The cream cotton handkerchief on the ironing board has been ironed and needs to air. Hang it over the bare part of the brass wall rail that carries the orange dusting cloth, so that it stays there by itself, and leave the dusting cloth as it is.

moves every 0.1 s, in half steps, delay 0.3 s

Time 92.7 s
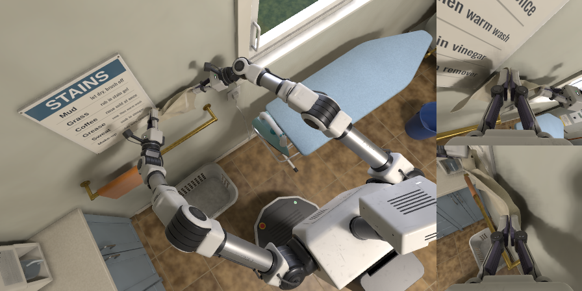C571 R464725389412548491489500599002e574692344 L424718360493514599575436514003e473670254

hold
hold
R509516505497502503500 L505506502499498494500
R507534510499504507500 L504516505500498485500
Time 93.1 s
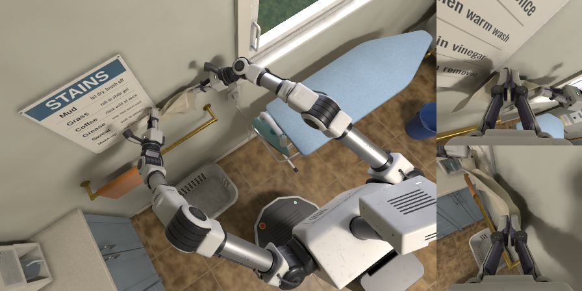C571 R464725389412548491489500599002e574692344 L424718360493514599575436514003e474670254

R506560513497504508500 L503530512500496476500
R506576513497502508500 L502542514501496469500
R507588506 L502564514502496464500
R507592501500500504500 L502580510503494463500
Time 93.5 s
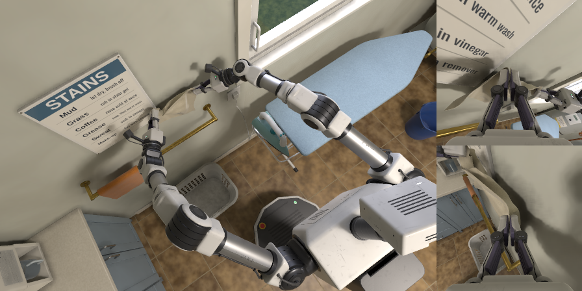C571 R464730391411545492491500600002e573694345 L424720361493514599571431515003e473670255

R509590496500500504500 L503596503502494466500
R510588493 L505602498501496469500
R510584493499500503500 L507602497502496471500
R508580494 L505598498502496475500
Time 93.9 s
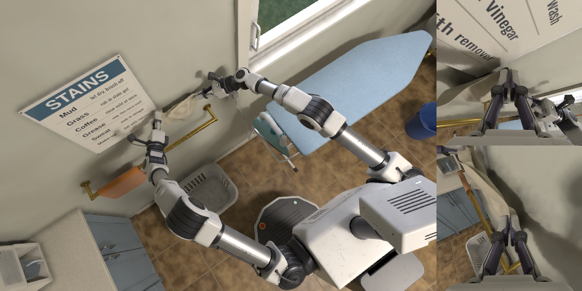C571 R463746392410543492491501600002e572701347 L424733364493514599552416516002e471677261

R509578496501498502500 L505594498502496475500
R507572497 L504588498501496478500
R509562496499500503500 L505578498501498478500
R508548494499500503500 L505562498501498482500
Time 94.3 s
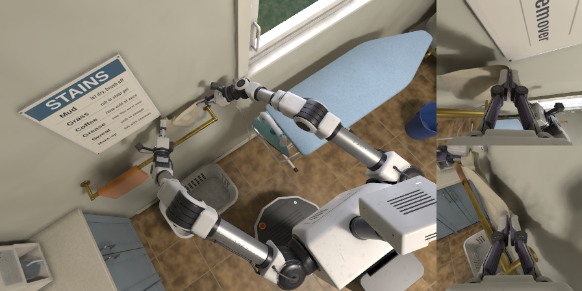C571 R464763392409541491491501600002e571710349 L424753363493514599535408516002e468688267

R508528494 L505536498
hold
hold
hold
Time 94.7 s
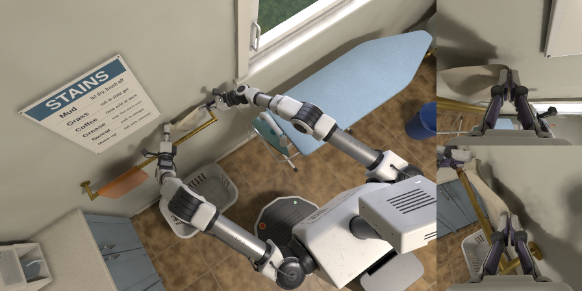C571 R464774392409540491490501600002e571720351 L424767363494515599522404516002e466699272

hold
hold
R511496495
L504498498
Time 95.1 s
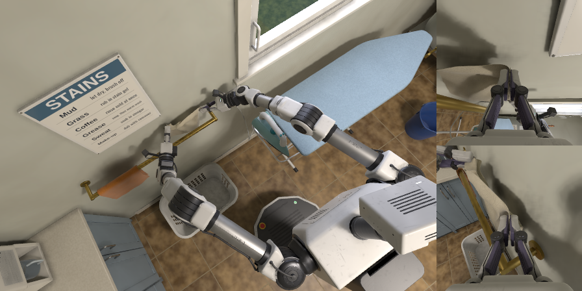C571 R464775391409540491490501599002e571721351 L424768363493515599521403516002e466701273

R511494495
hold
hold
hold
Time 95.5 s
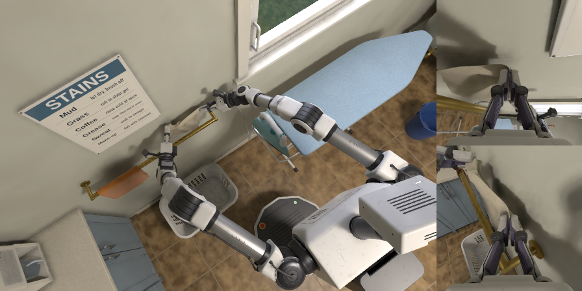C571 R464775391409540491490501599002e571720351 L424768363493515599521403516002e466701273

hold
hold
hold
hold
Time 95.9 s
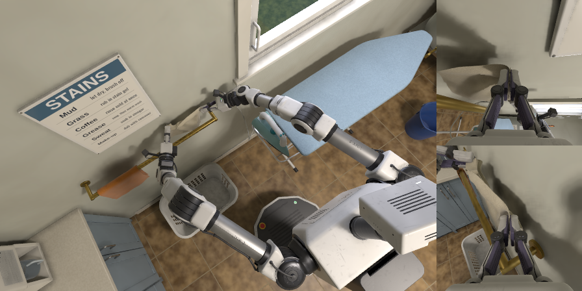C571 R464775391409540490490501599002e571720351 L424768363493515599521403516002e466701273

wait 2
R509504496501500502500 L505516498502500495500
R510512493503498501500 L506538495504498489500
R511520491504498500500 L510552493504498485500
R512524488505498502500 L513552490504498485500
R520522476508496503500 L521544478506498484500
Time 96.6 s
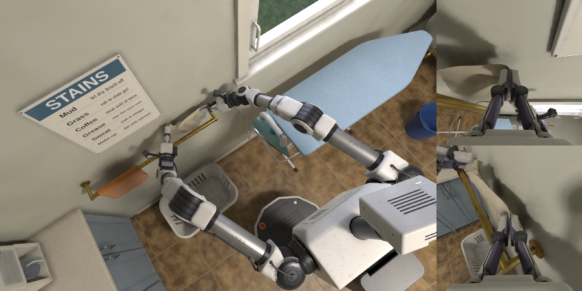C571 R465776391409540491490500599002e571720351 L424771363493514599519403515002e466701273

R529518463510494502500 L530534465506498484500
R539510454510492502500 L537522455507498482500
R542510451510492502500 L542516453507498482500
R542516453511490504500 L541518455507498482500
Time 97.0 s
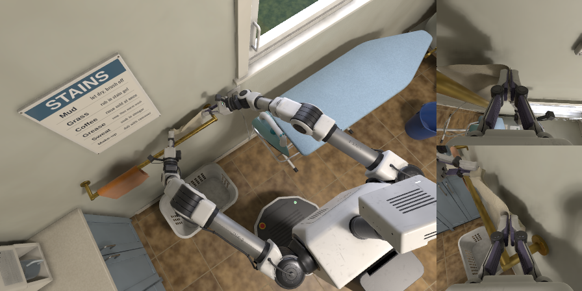C571 R466781389409539491488496599002e571720351 L427780361493512599508401512002e465709275

R540524456511490504500 L539526459507500482500
R538532461511488504500 L537536464509500481500
R537538464512488503500 L535542467511500480500
R533544470512490503500 L531546471510500478500
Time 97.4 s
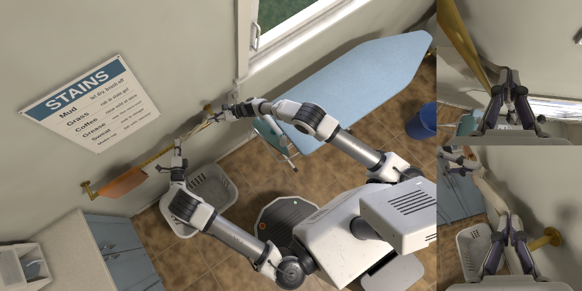C571 R474784380408538489483488598002e570711347 L434784352493508599496400507002e463709272

R526546475512490501500 L525550478512500477500
R519548483511492500500 L519554485514500476500
R514548492510492498500 L511556495514500476500
R506544499508494499500 L502554504512502477500
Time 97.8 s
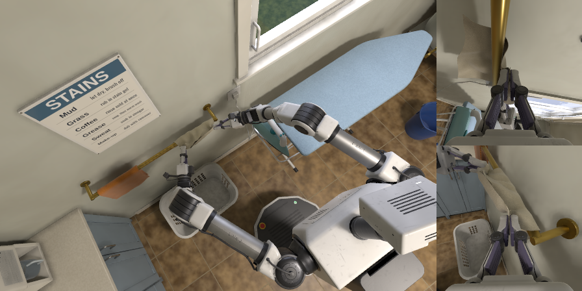C571 R480792374408538486477480595002e569711347 L440793346493503600482402501002e462716272

R502542504507496497500 L497552508511502480500
R498536505507498497500 L494544511510500483500
R496528506507498497500 L493538510508500483500
R500514504 L496522506
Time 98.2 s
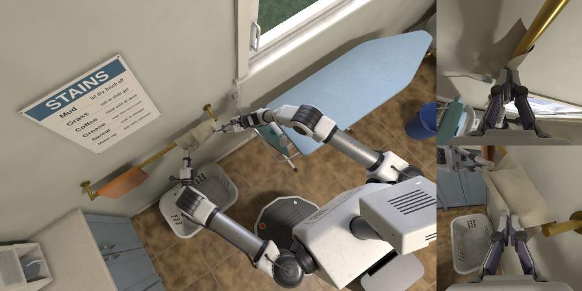C571 R481801373410539484472475593002e569717348 L441804345494495600466406493002e464730276

R503504501
L502496499
L504496498500498500500
hold
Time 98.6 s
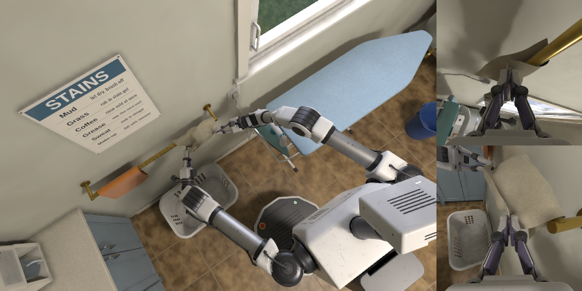C571 R480806374411542484471472591002e570723350 L439811347494491599458410489002e467741278

hold
hold
hold
R502498499
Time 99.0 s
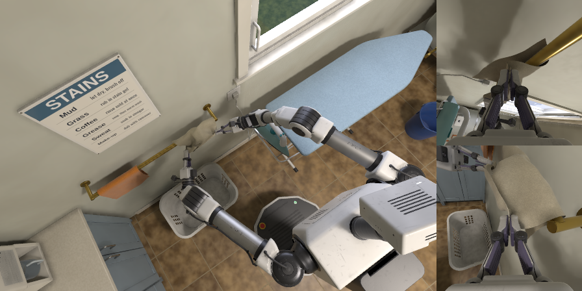C571 R480806374410542484471472591002e570724349 L439811347493491599458410489002e467741278

R500498500
hold
hold
hold
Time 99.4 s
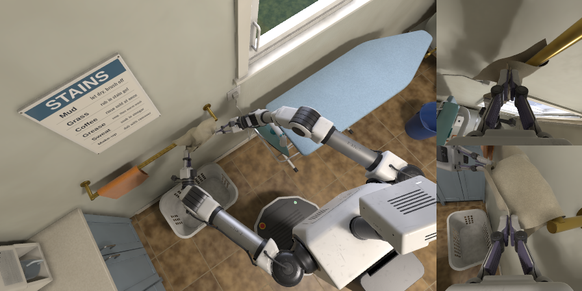C571 R480806374411542484471472591002e570724349 L439811347493491599458410489002e467741279

hold
hold
R506482495498500501500 L506480495497500508500
R509468491495502502500 L509460490494500516500
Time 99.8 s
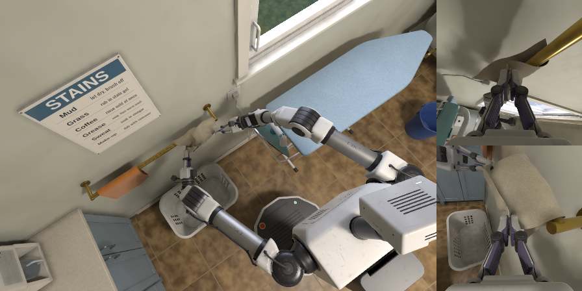C571 R479806374410542484471472591002e570724350 L439811347493491599458410489002e467741279

R510450489493504503500 L510438487489500525500
R510442489490504502500 L510428489486500528500
R503432497490504502500 L504422498486500528500
R494430507488506503500 L495424509486502528500
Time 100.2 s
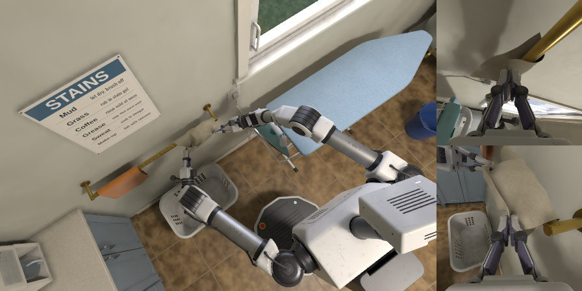C571 R480804374410541484472473592002e569721349 L440808347493493599462408491002e466737278

R484432518487508501500 L485430520484502529500
R478438525487510501500 L477436528484502529500
R473444532488510499500 L471448537486502528500
R469454538488508499500 L467462543488502527500
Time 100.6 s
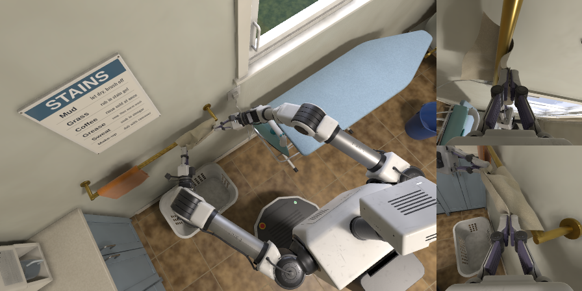C571 R480792373409539485476479595002e569711347 L440794346493501600480402499002e463719274

R466464541488508499500 L466480546489502525500
R468476541490508498500 L469496544491502519500
R484492527 L482516528494500511500
R501508506 L497528508
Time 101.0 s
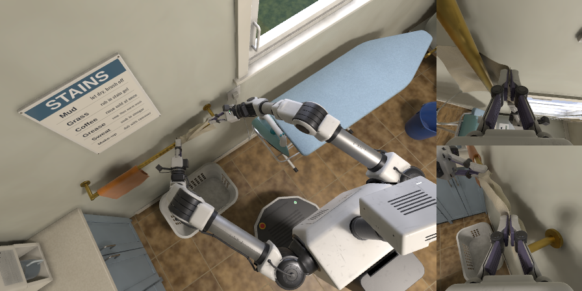C571 R473780380409539487481488597002e570709347 L433784354494509599500400509002e463709272

R530522474506498504500 L512526488501498497500
R549528448511492506500 L523514477504498494500
R551528447513490505500 L529508472505500491500
R540532458511490504500 L533506472506500493500
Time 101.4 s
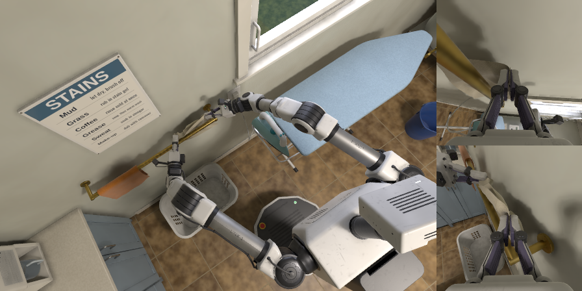C571 R469780384409539489484491598002e570713349 L430788359494512599507401513002e465713276

R534550467510490502500 L531510477506500493500
R531562471512492503500 L528512483506500495500
R523548479510494502500 L519508489505500496500
R512520488
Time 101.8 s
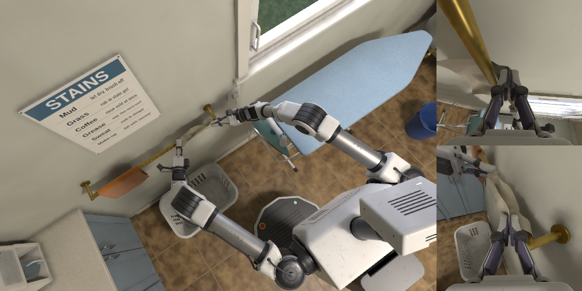C571 R477786375408537487479483596002e569709346 L435789354493509599502400509002e464714275

hold
hold
L504498498
hold
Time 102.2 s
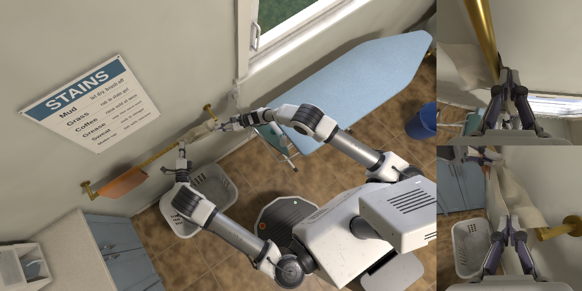C571 R480794373408537486476478594002e569713347 L437791352493507600499400507002e464715275

hold
hold
hold
hold
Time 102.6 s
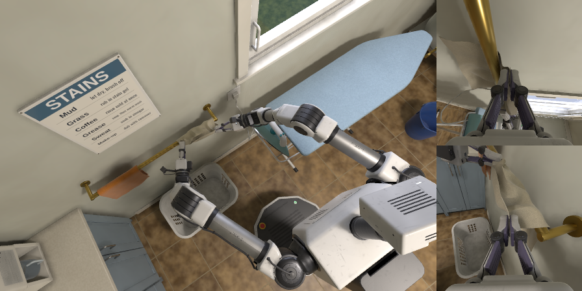C571 R480794372408537486476478594002e569713347 L437791352493507600499400507002e464715275

hold
hold
hold
hold
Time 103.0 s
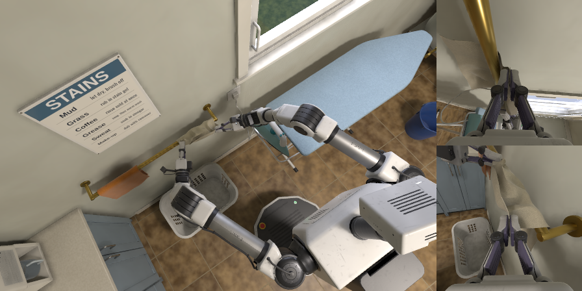C571 R480794372408537486476478594002e569713347 L437791352493507600499400507002e464715275

hold
hold
hold
hold
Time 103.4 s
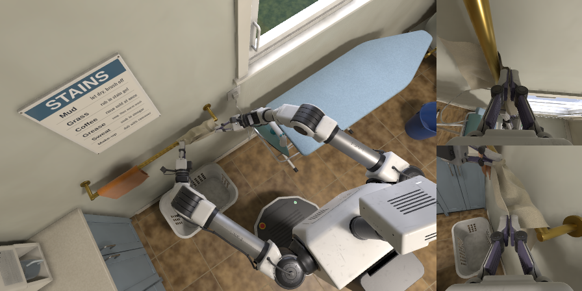C571 R480794372408537486476478594002e569713347 L437791352493507600499400507002e464715275

hold
hold
hold
hold
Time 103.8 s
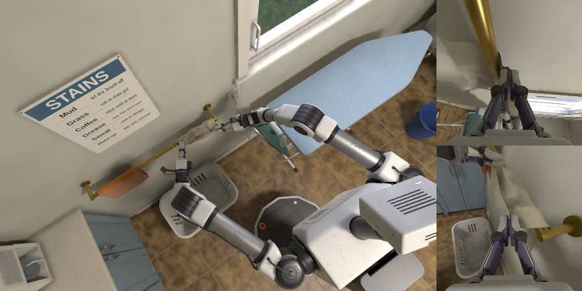C571 R480794372408537486476478594002e569713347 L437791352493507600499400507002e464715275

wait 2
R504508500 L506508495
R503516501 L509518491503500501500
R503524501 L511526491
R502524504 L509528491503500501500
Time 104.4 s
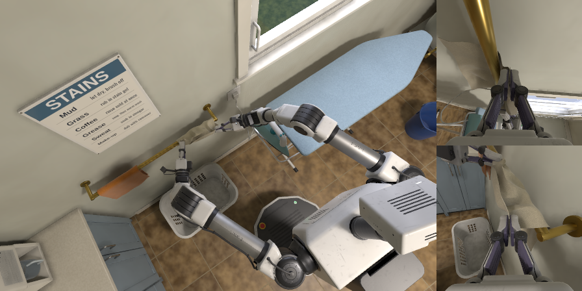C571 R480794372408537486476478594002e569713347 L437791352493507600499400507002e464715275

R500524504 L508528494503500501500
R501522506 L505528496
R501520506 L504526498503500501500
R501520506 L504524498
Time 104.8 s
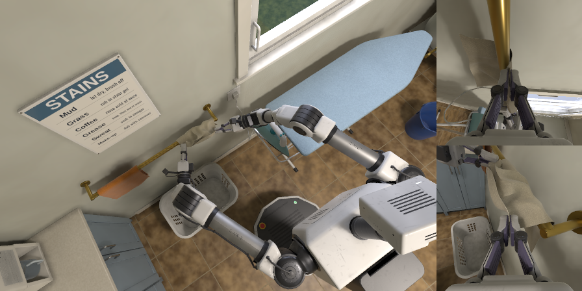C571 R480799373408537485476478594002e569717348 L438797350493505600500400505002e464719276

L504514498
L504506498
hold
hold
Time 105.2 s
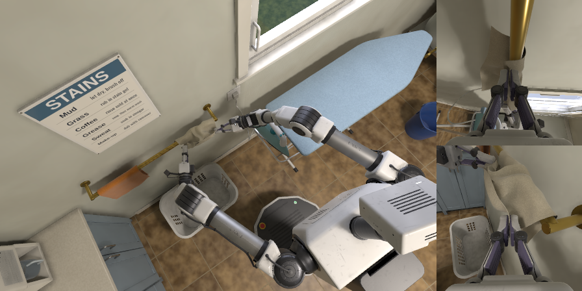C571 R479804375408537485476478594002e570723349 L439802350494504600500400504002e465726277

hold
R504498498
hold
hold
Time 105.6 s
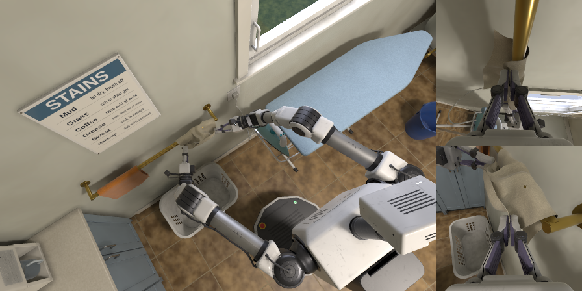C571 R479804375408537486476478594002e570723350 L439803350493504600500400504002e465727278

hold
hold
hold
hold
